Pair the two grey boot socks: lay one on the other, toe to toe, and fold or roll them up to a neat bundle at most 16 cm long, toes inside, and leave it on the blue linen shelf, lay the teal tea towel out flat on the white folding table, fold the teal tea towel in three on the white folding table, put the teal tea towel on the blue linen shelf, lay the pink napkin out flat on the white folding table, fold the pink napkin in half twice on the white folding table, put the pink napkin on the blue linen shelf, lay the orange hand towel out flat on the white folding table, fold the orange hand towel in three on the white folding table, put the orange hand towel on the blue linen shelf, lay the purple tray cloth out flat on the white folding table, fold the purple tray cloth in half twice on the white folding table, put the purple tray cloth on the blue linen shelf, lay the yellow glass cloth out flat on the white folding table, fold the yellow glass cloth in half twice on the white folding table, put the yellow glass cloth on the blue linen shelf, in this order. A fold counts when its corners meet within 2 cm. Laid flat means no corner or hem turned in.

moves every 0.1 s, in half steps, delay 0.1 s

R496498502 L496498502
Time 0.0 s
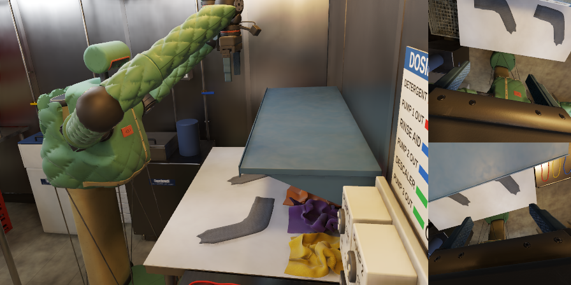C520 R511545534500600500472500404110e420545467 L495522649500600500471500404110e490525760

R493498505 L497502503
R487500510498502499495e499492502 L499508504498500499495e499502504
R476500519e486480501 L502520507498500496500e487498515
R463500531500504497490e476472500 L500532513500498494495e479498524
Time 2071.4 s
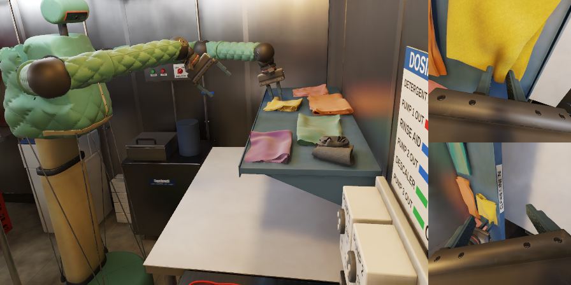C520 R502562592570571501429570499099e376527500 L564591637526596493407527524027e478539746

L499490504494500476500
L500490503494500476500
L500494503494500479500e498506506
Re513510506 L497494503494500479500
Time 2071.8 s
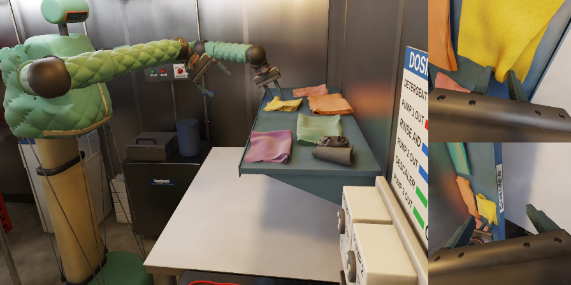C520 R502562593570571501429570499099e376527500 L565590637543590489413544522032e477539754

Re513506506 L496492502494500479500e499512504
L497488500494502479506
L497502503496500483500
L500494503495500485497
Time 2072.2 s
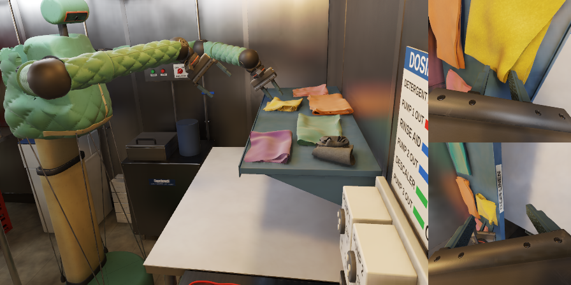C520 R502562593570571501429570499099e376528500 L564589637556581485421558521038e476539759

L500496503496500489500
L499496504498500493500
L497494503498500496500
L497496503
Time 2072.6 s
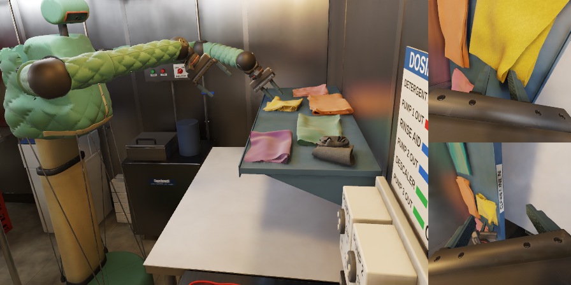C520 R502562593570571501429570499099e376528500 L565589637562577483425564519035e476540761

hold
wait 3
L497496503500500497500
L497494503500500497503
L500494503500500494500
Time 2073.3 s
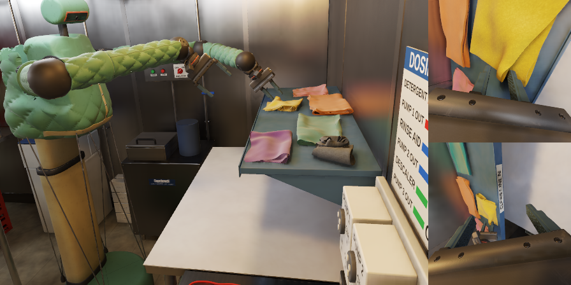C520 R502562593570571501429570499099e376528500 L565589638563576483426565519035e476540762

L503492500498500493497
L503494500498500493500
L502494501498500493491
L499496502498502493500
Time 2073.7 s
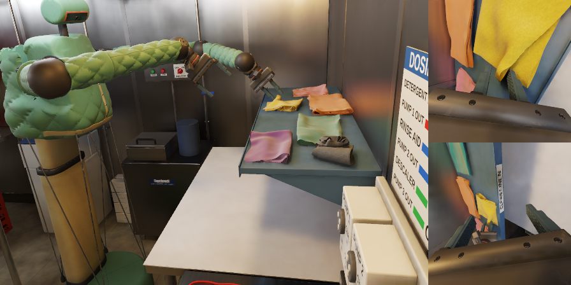C520 R502562593570571501429570499099e376528500 L566588637566573483429568518029e475540763

L499496502500502494496
L499498502500500494500
L497498500500500494495
L497498503498500496500
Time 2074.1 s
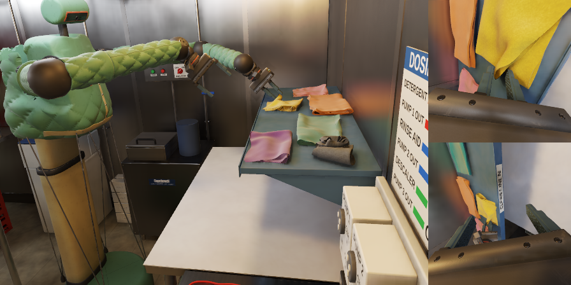C520 R502562593570571501429570499099e376528500 L566588637569570482433572518020e475541763

L497498503498500496490
L496500505498500496490
L493502505500500497496
L492504503
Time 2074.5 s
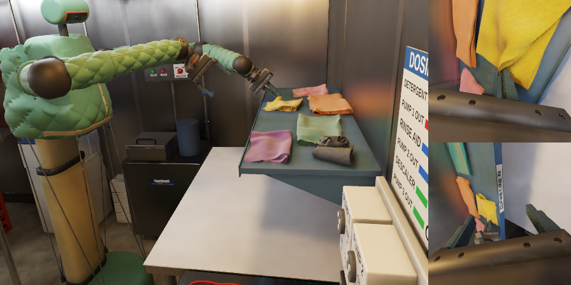C520 R502562593570571501429570499099e376528500 L566588638571568481435574518003e475542764

L490506502
L493504502498500499500
L495502503
hold
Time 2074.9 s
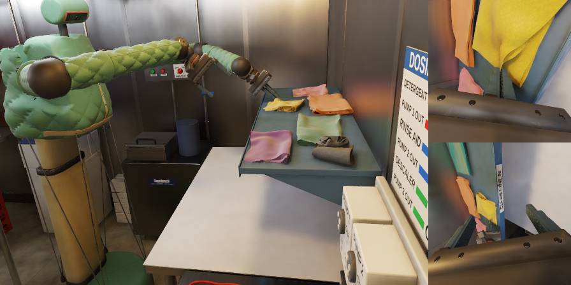C520 R502562593570571501429570499099e376528500 L565590638572567481435574517003e475543765

hold
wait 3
L496494502
hold
L492492503
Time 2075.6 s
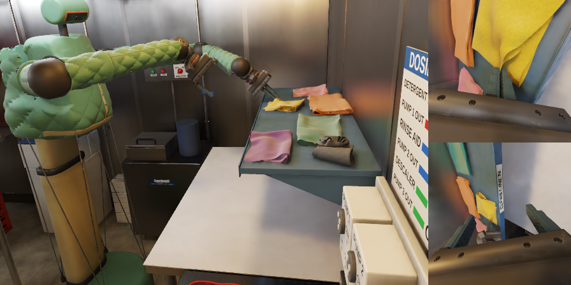C520 R502562593570571501429570499099e376528500 L564590638572567481435574517003e475543766

L489492504500498500500
L488488505e503498487
L488488505
L488490505
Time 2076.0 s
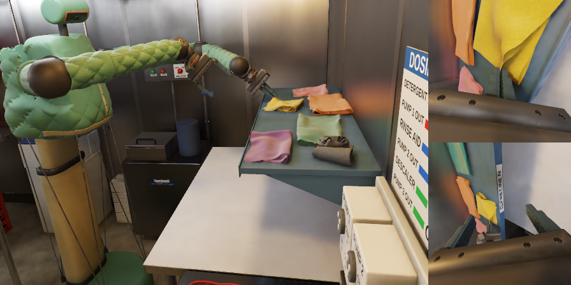C520 R502562593570571501429570499099e376528500 L563588638572567481435574517003e475542766

L486494504
L487492502
L487492502
L487492502500500497500
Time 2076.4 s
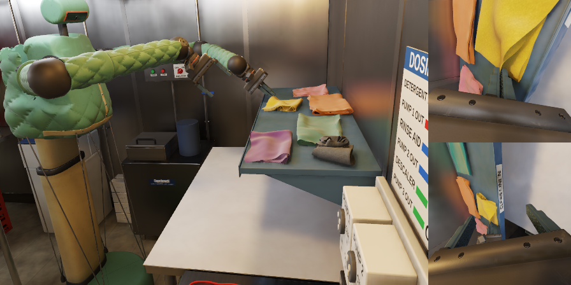C520 R502562593570571501429570499099e376528500 L560587639572567481435574517003e474541768

L486492504498500496500
L488494505
L489494507500500497500
L490496505500500497500
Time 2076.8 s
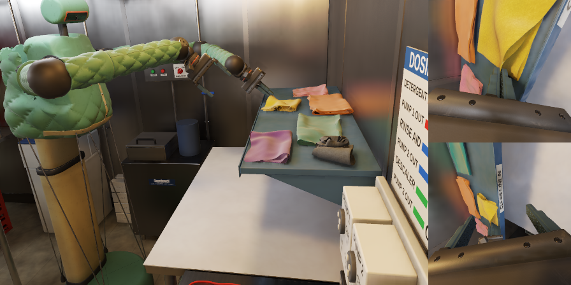C520 R502562593570571501429570499099e376528500 L558586639573565481437576516003e474541769

hold
L496496502
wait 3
R502498501500502500497 L497498503
R510500501502502501488
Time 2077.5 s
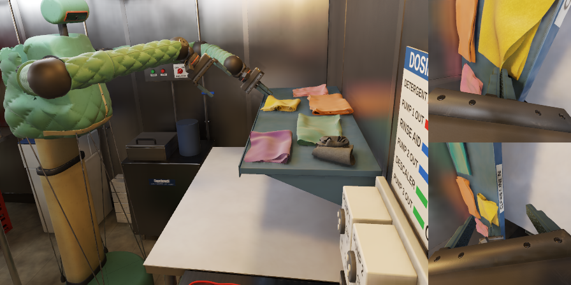C520 R502562593570571501429570499099e376528500 L557586640574565481437576516003e474541770

R521506500505502504500 L496500502
R533508499506502505487 L496502502
R541508498508502506500 L494502500
R547510498509504508487 L493502502498500499500
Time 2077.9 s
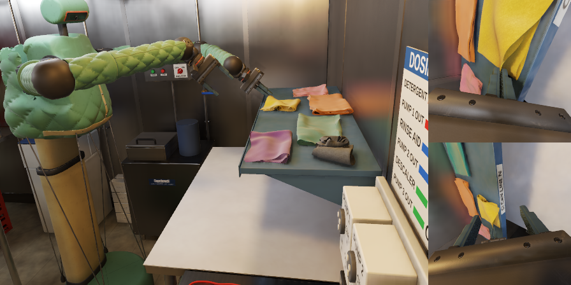C520 R507564592569573502427569502074e379529502 L557587640574565481437576516003e474542770

R548510499509504508500 L492502503
R546510502509502508489 L490502505
R541506501509504505500e539508528 L492500503
R540506500509504505490 L492500503e505504485
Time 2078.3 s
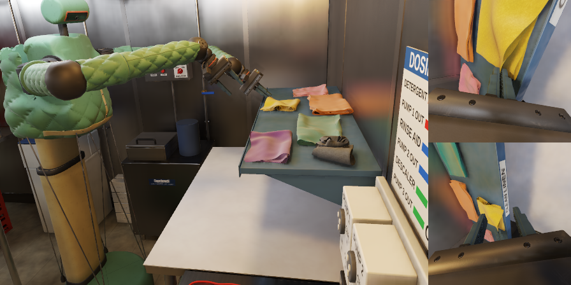C520 R518567591564577506423563509050e386531506 L556588640574564480438577516003e473542771

R536508501508502506500 L493502502
R536514504506502508489 L494500500
R537518506506502508500 L494504500
R539516507506502508489 L497502500
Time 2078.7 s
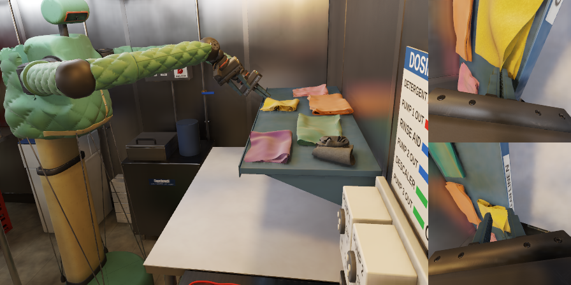C520 R526570592560580509420559514029e392531511 L555589640574564480438577516003e473542771

R539514507506502508500 L494504500
R537514506506502508491 L493502499
R535510506506502508500 L494500500
R532508506506502508500 L494500500
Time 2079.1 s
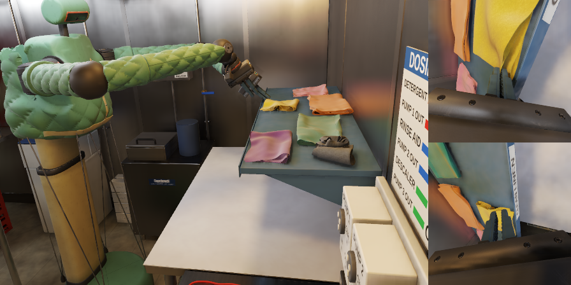C520 R536574593555583512417552518008e399533516 L555590640574564480438577516003e473543771

R526508506505502507500 L494500500
R523508504503502505492
R517504501 L496498499
R508500499502500501500 L496498499
